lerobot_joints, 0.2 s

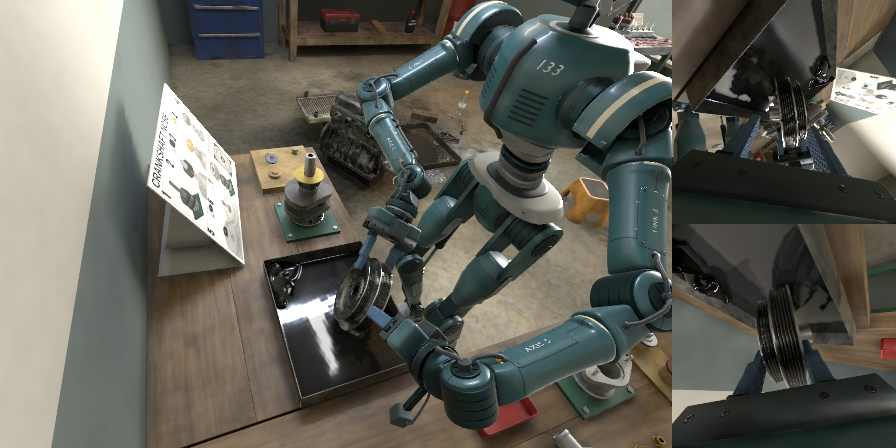R joints 64 2 -95 87 17 -52 34, 482 184 120, 60 53 -60, -80 43 -42, 47. L joints 49 51 -45 58 -64 88 30, 517 323 142, 2 -79 -61, 57 -49 66, 66. Torso joints 452. Base. Camera 763 573 699, -31 -65 -70, -94 33 11
{"right_j1.pos": 63.9, "right_j2.pos": 2.4, "right_j3.pos": -95.1, "right_j4.pos": 87.4, "right_j5.pos": 16.7, "right_j6.pos": -51.9, "right_j7.pos": 34.4, "right_grip.pos": 43, "left_j1.pos": 48.6, "left_j2.pos": 50.5, "left_j3.pos": -44.7, "left_j4.pos": 57.6, "left_j5.pos": -64.0, "left_j6.pos": 87.6, "left_j7.pos": 29.7, "left_grip.pos": 60, "t1.pos": 452.4, "forward.pos": 0.0, "left.pos": 0.0, "turn_left.pos": 0.0}

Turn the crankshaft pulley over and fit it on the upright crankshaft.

{"right_j1.pos": 62.6, "right_j2.pos": 0.6, "right_j3.pos": -97.0, "right_j4.pos": 87.9, "right_j5.pos": 10.0, "right_j6.pos": -55.8, "right_j7.pos": 35.5, "right_grip.pos": 34, "left_j1.pos": 54.3, "left_j2.pos": 43.9, "left_j3.pos": -47.1, "left_j4.pos": 43.2, "left_j5.pos": -62.0, "left_j6.pos": 97.9, "left_j7.pos": 35.1, "left_grip.pos": 60, "t1.pos": 452.4, "forward.pos": -0.1, "left.pos": 0.0, "turn_left.pos": 0.0}
